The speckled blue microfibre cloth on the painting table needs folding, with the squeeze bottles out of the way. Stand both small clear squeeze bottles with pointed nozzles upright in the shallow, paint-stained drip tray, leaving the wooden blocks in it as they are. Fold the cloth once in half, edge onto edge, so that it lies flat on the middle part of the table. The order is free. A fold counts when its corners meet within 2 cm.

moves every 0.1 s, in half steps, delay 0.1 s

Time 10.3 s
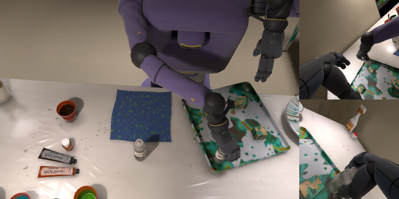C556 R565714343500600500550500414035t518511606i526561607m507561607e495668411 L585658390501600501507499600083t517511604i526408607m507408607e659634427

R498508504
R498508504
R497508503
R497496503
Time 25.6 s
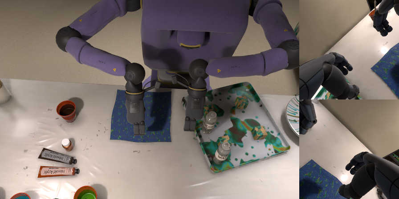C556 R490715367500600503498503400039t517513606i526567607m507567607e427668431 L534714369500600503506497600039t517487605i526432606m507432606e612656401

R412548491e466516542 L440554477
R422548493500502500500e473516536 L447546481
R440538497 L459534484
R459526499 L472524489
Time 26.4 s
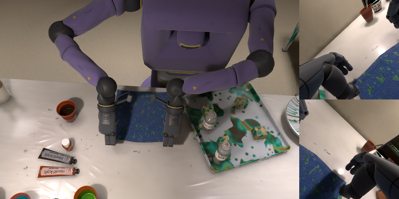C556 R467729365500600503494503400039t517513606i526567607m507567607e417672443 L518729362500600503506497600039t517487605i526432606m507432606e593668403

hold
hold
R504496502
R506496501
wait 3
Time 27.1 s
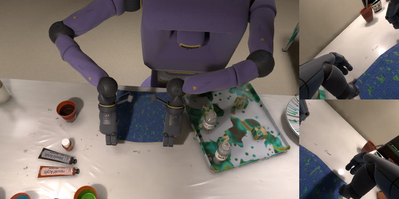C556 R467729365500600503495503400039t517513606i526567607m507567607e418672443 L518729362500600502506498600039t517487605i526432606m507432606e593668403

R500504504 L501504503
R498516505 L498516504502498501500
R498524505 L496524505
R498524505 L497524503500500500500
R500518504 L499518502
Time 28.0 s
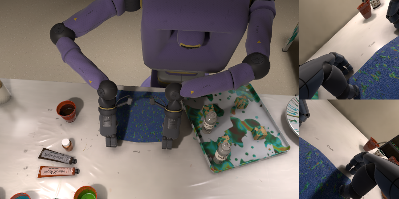C556 R467735365500600503495503400039t517513605i526567607m507567607e418675444 L517735363500600503505497600039t517487605i526432606m507432606e591672404

hold
Rt500505500i500495500m500495500 Lt500495500i500504500m500504500
L503504503
Ri500495500m500495500 Li500504500m500504500
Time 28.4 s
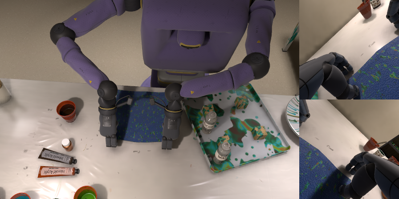C556 R467735365500600503495503400036t516513605i526565606m507565606e418675444 L517735363500600503505497600037t517486605i526434606m507434606e591673404

Rt500505500i500495500m500495500 Lt500495500i500504500m500504500
R501504503i500495500m500495500 Li500504500m500504500
Rt501500500i500495500m500495500 L504502502t500501500i500504500m500504500
Ri500495500m500495500 Li500504500m500504500
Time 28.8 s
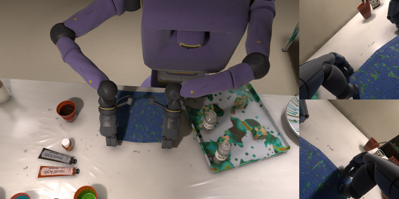C556 R467735366500600503495503400029t516514606i526559606m507559606e418675444 L517735363500600503505497600030t516484605i526439606m507439606e591673404

Ri500495500m500495500 Li500504500m500504500
Ri500495500m500495500 Li500504500m500504500
Rt500501500i500495500m500495500 Li500504500m500504500
Ri500495500m500495500 Li500504500m500504500
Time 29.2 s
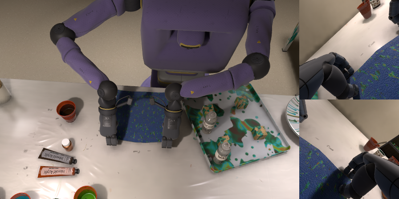C556 R467735365500600503495503400023t516514605i526553606m507553606e418675443 L517735363500600503505497600026t516485605i526444606m507444606e591673404

Ri500495500m500495500 Li500504501m500504501
Ri500495500m500495500 Li500504501m500504501
Ri500495500m500495500 L504504502i500504500m500504500
Ri500495500m500495500 Li500505500m500505500
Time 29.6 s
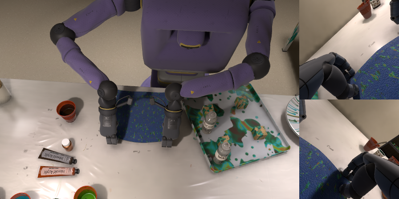C556 R467735365500600503495503400017t516514605i526547607m507547607e418675443 L517735363500600503505497600021t517485605i526448607m507448607e591673404

Ri500495500m500495500 L503504503i500505500m500505500
Rt501505500i500499500m500499500 Li500505500m500505500
R500506504t501516498i500493496m500497498 Li500505500m500505500
Rt502527494i500487492m500493496 Li500505500m500505500
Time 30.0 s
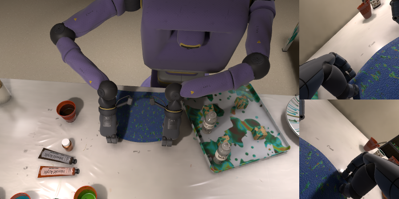C556 R467735365500600503495503400012t516514605i526543607m507543607e418675444 L517735363500600503505497600016t517485605i526454607m507454607e591673404

R499504502t503533490i500482489m500490495 Lt500497500m500503500
Lt501486498i500506496m500503498
Rt503525490i500485491m500492497 Lt502475494i500512492m500506496
Rt503526490i500485491 L504504502t503469490i500516489m500509495
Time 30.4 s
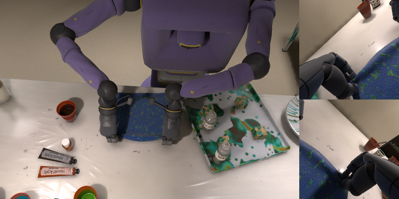C556 R467735366500600503495503400000t517526605i526538604m507538604e418675444 L517735363500600503505497600004t517479605i526460605m507460605e591673404

Rt503526489 Lt503474491i500515491
R501506503t503527489i500485490
Rt503527489 Lt503474490i500516490m500508496
Lt503473490i500517490m500509496
Rt504527489
Lt503472489
R499502497 L502500495
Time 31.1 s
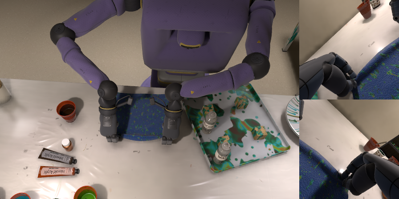C556 R467735365501600503495503400000t516527605i526538605m507538605e418675444 L517735363500600503505497600000t517476605i526461606m507461606e591673404

R498494484 L501492483498500499500t503471489e497516503
R498488471497500501500 L501488468497500501500e496524505
R498486460496500500500 L501486459496500500500e486522507
R499486458496500500500 L499486458t503471488e483512508
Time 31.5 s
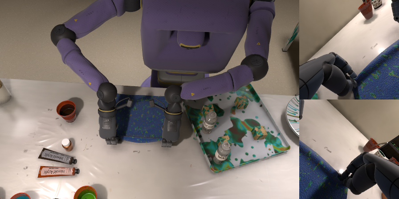C556 R467734362500600503495503400000t516531604i526536605m507536605e419675442 L517735359500600503505497600000t517475605i526461606m507461606e590675404

R499490462 L499490464497500501500e481506507
R501492474497500501500 L501492474497500501500
L502494490
hold
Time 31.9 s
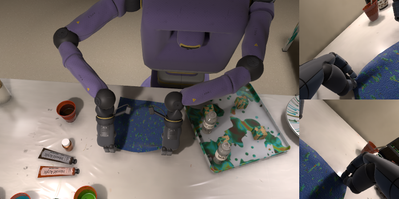C556 R466732353500600500495500400000t517532604i526536605m507536605e422675438 L516733351500600501505499600000t517475605i526461606m507461606e587676405

R501498503
Ri500490491m500498497
R501496503
R503490503t503518492i500493493m500500498
R504484502t502508497i500501498m500505500
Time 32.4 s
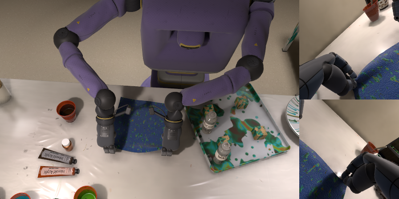C556 R466732353500600500495500400000t517533604i526538604m507538604e422675437 L516733350500600500505500600000t517475605i526461606m507461606e587676405

R502480501t501492502i500514502m500516503
R502482501t501492502i500511502m500511502
R501486503t501484502i500518502m500519502
Rt500482501i500519501m500519501
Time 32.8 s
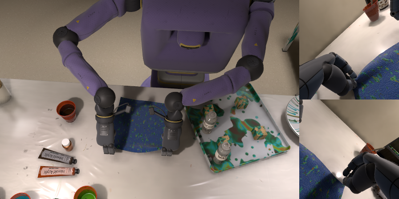C556 R466729353500600500494500400004t518530605i526549606m507549606e422674437 L516733350500600500505500600000t517475605i526461606m507461606e587676405

Ri500515500m500514500
Rt499492500i500507499
hold
hold
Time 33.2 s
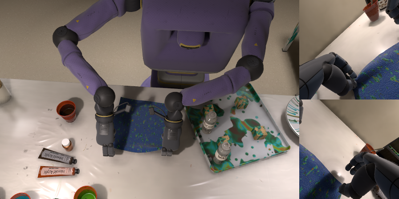C556 R466728353500600500494500400038t517513606i526567607m507567607e422673438 L516733350500600500505500600000t517475605i526461606m507461606e587676405

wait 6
R501498503
hold
hold
hold
R504506506
R507520514503500499500
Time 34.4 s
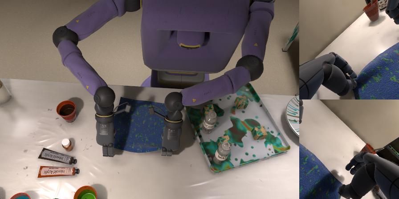C556 R466729353500600500495500400039t517512605i526567606m507567606e422673438 L516733351500600500505500600000t517475605i526461606m507461606e587676405

R507526514504500500500
R506524511504500500500
R506516507
R503508503
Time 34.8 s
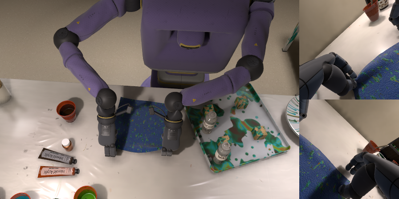C556 R467734356500600503495503400039t517512605i526567606m507567606e422676438 L516733350500600500505500600000t517475605i526461606m507461606e587676405

R501506503
Rt500501500m500501500
hold
Rt500504500i500498500m500498500
Rt500506500i500496500m500496500
R502504505
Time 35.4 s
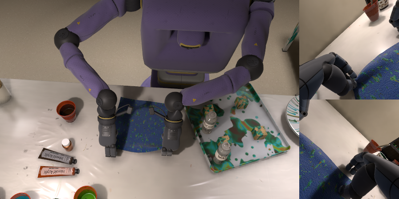C556 R467735356500600503495503400039t516512605i526567606m507567606e422676438 L516733351500600500505500600000t517475605i526461606m507461606e587677405

Ri500496500m500496500
Rt501505500i500496500m500496500
Ri500496500m500496500
R499504502t501500500i500496500m500496500
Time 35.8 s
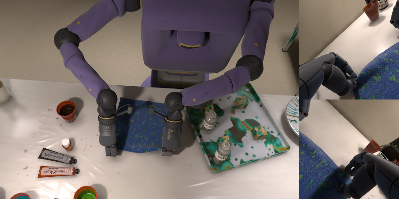C556 R467735356500600503495503400031t516515605i526562606m507562606e422676438 L516733351500600500505500600000t517475605i526461606m507461606e587677405

Ri500496500m500496500
Ri500496500m500496500
Ri500496500m500496500
Ri500496500m500496500
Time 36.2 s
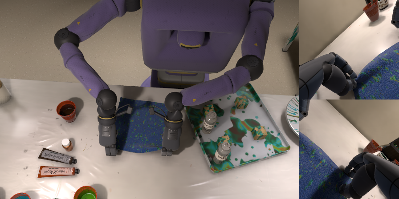C556 R467735356501600503495503400028t516514605i526558606m507558606e422676438 L516733351500600500505500600000t517475605i526461606m507461606e587677405

Ri500496500m500496500
Ri500496500m500496500
Ri500496500m500496500
Ri500496500m500496500
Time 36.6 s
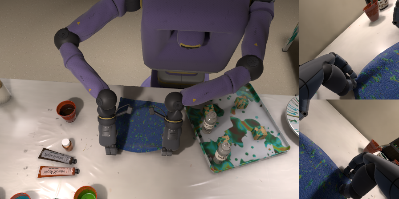C556 R467735356501600503495503400022t516514605i526552606m507552606e422676438 L516733351500600500505500600000t517475605i526461606m507461606e587677405

Ri500496500m500496500
Ri500496500m500496500
Ri500496500m500496500
Ri500496500m500496500
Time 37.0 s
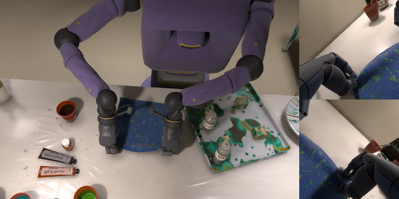C556 R467735356501600503495503400017t516514605i526547606m507547606e422676438 L516733351500600500505500600000t517475605i526461606m507461606e587677405

Ri500496500m500496500
Ri500496500m500496500
Rt501512499i500496498m500498499
R500506504t502523495i500490494m500495497
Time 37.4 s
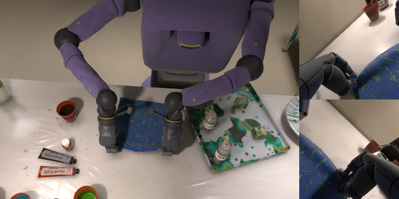C556 R467735356501600503495503400012t516514605i526542606m507542606e422676438 L516733351500600500505500600000t517475605i526461606m507461606e587677405

Rt503532491i500485490m500492496
R501504503t503528490i500484490m500492496
Ri500485491
Rt503526490i500484490m500492496
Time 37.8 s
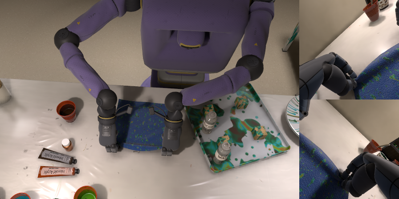C556 R467735356501600503495503400000t516524605i526539605m507539605e422676438 L516733351500600500505500600000t517475605i526461606m507461606e587677405

Rt503527490m500491496
Ri500484490
Rt503528490
R500494500t503528489 L502492501
R499482497t503529488i500484489 L502486501
R500478491497500501500 L502488501
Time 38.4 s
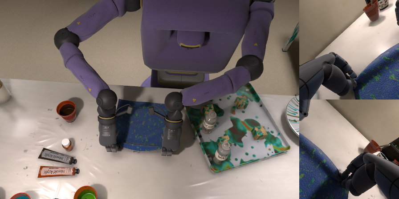C556 R467734356500600503495503400000t517525605i526539606m507539606e422676438 L516733350500600500505500600000t517475605i526461606m507461606e587676405

R500484485493500501500 L501496498
R501494487 L502500496
hold
R502496501
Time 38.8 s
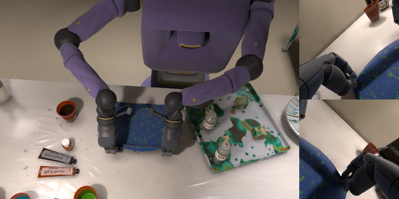C556 R467732353500600500495500400000t517526605i526539606m507539606e423676437 L516732350500600500505500600000t517475605i526461606m507461606e587676405

hold
hold
R502478510 L503480512
R503454523 L505456524
R504444544 L504444544
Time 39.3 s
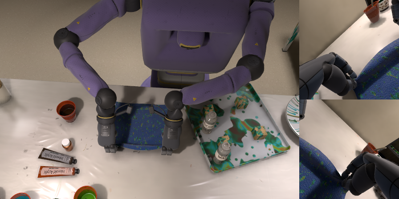C556 R467729354500600500495500400000t517526605i526539606m507539606e423675437 L516729351500600500505500600000t517475605i526461606m507461606e588675405

R506448564 L506448564
R505460577 L507460578e526482492
R507472582e470484541 L507472582e520486494
R506484584499500502500e472488542 L508486585e514496498
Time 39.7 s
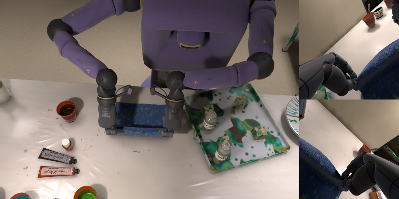C556 R468720368500600500495500400000t517526605i526539606m507539606e416671445 L517719365500600500505500600000t517475605i526461606m507461606e594671403

R505492586e475494546 L509494587e512504499
R505502577e480498539 L507502578e504508500
R505506562 L505506562
R504504539 L504506539
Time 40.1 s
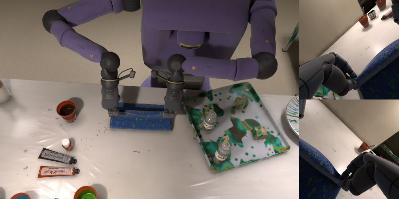C556 R469719385500600499495499400000t517526605i526539606m507539606e410669455 L518719382500600500505500600000t517475605i526461606m507461606e596670402

hold
hold
R502498501 L502496501
hold
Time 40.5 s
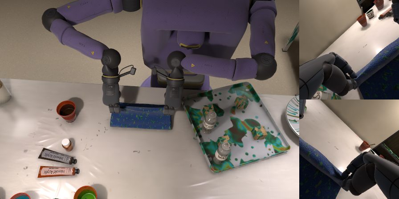C556 R469720388500600500494500400000t517526605i526539606m507539606e409669458 L518720385500600500505500600000t517475605i526461606m507461606e596672402

hold
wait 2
R502516514 L503516517
R503536528 L504538530
R501546536 L504546539
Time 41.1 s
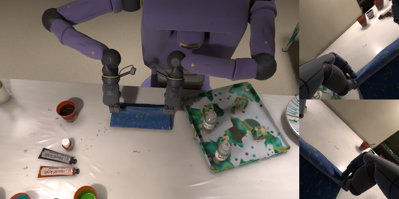C556 R469721389500600500495500400000t517526605i526539606m507539606e409670458 L518721386500600501505500600000t517475605i526461606m507461606e596672403

R502544538 L503542541498500499500
R502532538 L503532543
R503520532t503527489i500484489m500492495 L503520537t503472489i500516489e494510504
R502510521t502518494i500495495m500501499 L503508523t501481494i500505495m500499499
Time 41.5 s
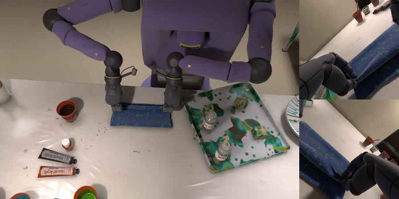C556 R469731397500600500495500400000t517526605i526539606m507539606e408673463 L519730395500600500505500600000t517475605i526461606m507461606e595679404

Rt500498500i500517501m500516501 L503500508t500501500i500484501m500484502
Rt500483501i500531501m500530501 Lt500516501i500470501m500470501
Rt500478501i500528501 Lt499521500i500472500m500474500
Ri500519499m500515500 Lt500516500i500481499m500485499
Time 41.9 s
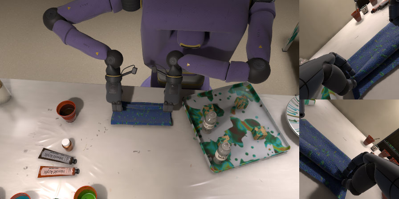C556 R469732400500600500495500400015t517523605i526554607m507554607e407673464 L519732398500600500505500600015t517477606i526446608m507446608e594679404

Rt500493499i500508499m500508499 Lt500507499i500492499m500492499
Rt500499500
Rt500501500 L502498501
hold
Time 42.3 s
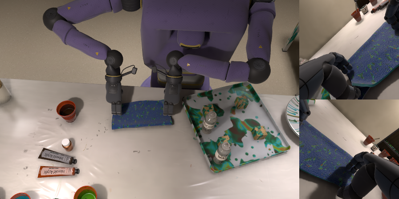C556 R469732400500600500495500400048t517508606i526572606m507572606e407673464 L519732398500600500505500600049t517492605i526428607m507428607e594679404

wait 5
L502500501
hold
hold
L501496503
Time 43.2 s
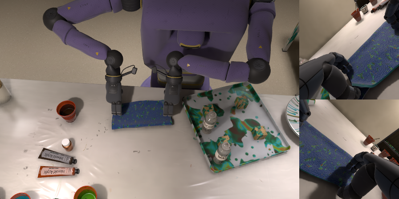C556 R469732400500600500495500400048t517508606i526573606m507573606e407673464 L519732398500600500505500600049t517492605i526427607m507427607e594679404

R501492503 L502494505502500501500
R502474501 L502490521509500500500
R503450499t500494500i500506500m500506500 L503484537518500499500
R503426499t500483499i500518500m500518500 L501480551522500499500
